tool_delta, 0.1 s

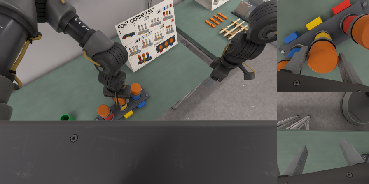R 339 513 300, 0 100 0, -62 1 -79, 67. L -90 586 227, 0 100 0, -100 0 9, 63. Base. Camera 725, 0 91 41, 100 0 0

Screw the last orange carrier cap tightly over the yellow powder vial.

R500500500 L500500500500500442500 B500500500
